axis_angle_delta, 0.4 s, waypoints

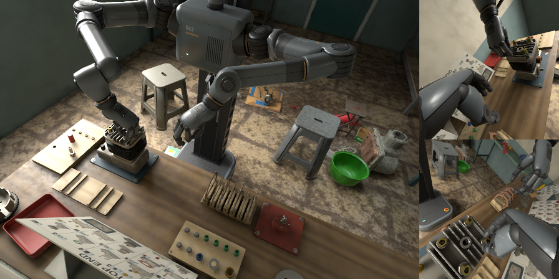R 567 -73 200, 5 -20 -98, -24 95 -21, 8, tips 17 34 124, 25 59 125, 6 57 125, -13 40 67. L 505 145 243, 0 0 -100, -83 56 0, 47, tips 17 -15 124, 26 -78 125, 6 -78 125, -13 -40 66. Base. Camera 1014 399 832, -65 -24 -72, -43 90 9

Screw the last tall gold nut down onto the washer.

right position: 0.0 0.0 -0.1; rotation: 0.00 0.00 -1.00 39.3; gripper: 0.0; thumb: 0.4 3.3 -1.7; index: -0.2 -1.9 -0.8; middle: 0.0 -1.5 -1.0; ring: 0.0 0.0 -0.3
left position: 0.0 0.0 0.0; gripper: 4.7; thumb: 0.0 0.0 0.0; index: 0.0 -0.1 0.0; middle: 0.0 0.0 0.0; ring: 0.0 0.0 -0.1
base: 0.0 0.0 0.0
